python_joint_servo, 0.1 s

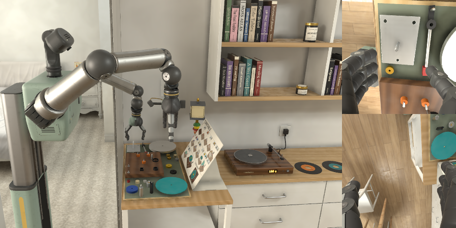R joints 133 25 -121 85 -84 38 51, 570 -198 453, 0 0 -100, 0 100 0, 126, tips 0 -75 145, 23 74 147, 0 74 147, -23 74 147. L joints 94 85 -117 96 -71 -1 -77, 365 561 110, -8 -1 -100, 100 5 -8, 79, tips 0 54 145, 23 -43 147, 0 -43 147, -23 -43 146. Torso joints 830. Base. Camera 519 -1475 954, 4 95 -32, 100 -3 2
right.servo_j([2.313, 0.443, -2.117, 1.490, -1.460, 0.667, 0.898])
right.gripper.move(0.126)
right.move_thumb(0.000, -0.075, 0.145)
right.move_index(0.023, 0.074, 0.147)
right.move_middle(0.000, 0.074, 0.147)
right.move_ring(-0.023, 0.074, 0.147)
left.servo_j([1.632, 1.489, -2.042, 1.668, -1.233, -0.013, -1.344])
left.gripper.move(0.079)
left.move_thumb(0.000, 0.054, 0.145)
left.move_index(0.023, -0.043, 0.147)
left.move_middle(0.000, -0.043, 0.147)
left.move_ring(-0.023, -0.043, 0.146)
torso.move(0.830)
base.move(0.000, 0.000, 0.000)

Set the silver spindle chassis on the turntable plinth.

right.servo_j([2.312, 0.442, -2.119, 1.487, -1.460, 0.668, 0.897])
left.servo_j([1.610, 1.504, -2.047, 1.625, -1.212, -0.003, -1.375])
left.gripper.move(0.060)
left.move_thumb(0.000, 0.044, 0.144)
left.move_index(0.023, -0.031, 0.147)
left.move_middle(0.000, -0.031, 0.147)
left.move_ring(-0.023, -0.031, 0.146)
